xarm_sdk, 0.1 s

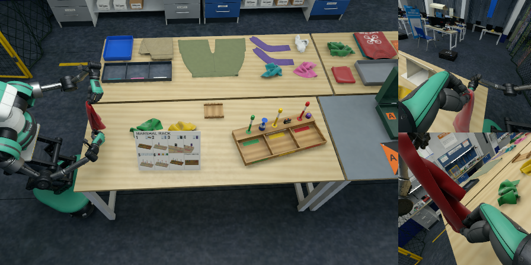R 456 35 157, -55 77 -31, 82 58 0, 0, tips 14 44 123, 21 50 126, 3 46 125, -12 47 122, -28 49 110. L 498 93 401, -56 -43 -71, -61 79 0, 0, tips 14 -44 122, 19 -56 126, 3 -52 124, -12 -49 122, -28 -50 109. Base. Camera 1069 -1027 1725, 5 53 -84, 100 -9 0
right.set_servo_cartesian([455.8, 34.6, 157.0, -179.6, -71.9, 125.0])
right.set_gripper_position(0)
right.move_thumb(13.8, 43.6, 123.4)
right.move_index(21.1, 50.3, 125.7)
right.move_middle(3.1, 45.9, 124.9)
right.move_ring(-12.3, 47.4, 121.9)
right.move_little(-27.5, 49.1, 109.6)
left.set_servo_cartesian([498.0, 92.9, 400.8, 180.0, -45.0, -142.4])
left.set_gripper_position(0)
left.move_thumb(14.5, -43.8, 122.4)
left.move_index(19.5, -56.1, 125.7)
left.move_middle(3.0, -52.2, 124.3)
left.move_ring(-12.3, -48.6, 121.9)
left.move_little(-27.6, -50.3, 108.9)
base.move(0.0, 0.0, 0.0)

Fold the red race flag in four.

right.set_servo_cartesian([461.2, 22.5, 163.7, -178.4, -69.0, 122.3])
right.move_thumb(20.6, 77.7, 103.1)
right.move_index(18.8, 27.8, 114.4)
right.move_middle(4.9, 36.6, 119.0)
right.move_ring(-12.3, 47.6, 121.9)
right.move_little(-27.4, 49.1, 109.6)
left.set_servo_cartesian([502.1, 92.9, 397.5, 179.7, -43.2, -140.1])
left.move_thumb(20.1, -74.5, 104.9)
left.move_index(19.5, -34.1, 115.8)
left.move_middle(4.3, -44.8, 120.4)
left.move_ring(-12.3, -49.0, 121.9)
left.move_little(-27.5, -50.7, 108.9)
